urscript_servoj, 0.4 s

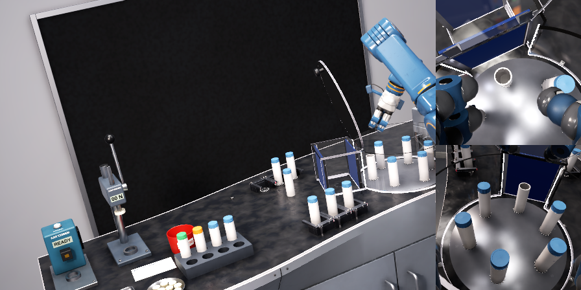R joints 26 40 5 100 48 60 -50, 494 -161 197, 15 88 -45, 99 -15 5, 115, tips 0 -72 116, 15 70 117, -15 70 117. L joints -15 53 20 88 107 -70 27, 556 25 205, 35 39 -85, 73 -68 -1, 46, tips 0 35 116, 16 -33 118, -15 -34 118. Torso joints 305. Camera -1040 1149 817, 91 -31 -29, -37 -91 -20
servoj([0.4617, 0.6949, 0.0852, 1.7461, 0.8317, 1.0399, -0.8709]) # right
rq_move(0) # right
set_thumb([0.000, -0.072, 0.116]) # right
set_index([0.015, 0.070, 0.117]) # right
set_middle([-0.015, 0.070, 0.117]) # right
servoj([-0.2595, 0.9253, 0.3441, 1.5393, 1.8709, -1.2186, 0.4677]) # left
rq_move(153) # left
set_thumb([0.000, 0.035, 0.116]) # left
set_index([0.016, -0.033, 0.118]) # left
set_middle([-0.015, -0.034, 0.118]) # left
set_torso([0.305])

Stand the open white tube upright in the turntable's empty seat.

servoj([-0.2915, 0.8795, 0.3636, 1.5005, 1.9121, -1.2983, 0.4114]) # left
set_middle([-0.015, -0.033, 0.118]) # left
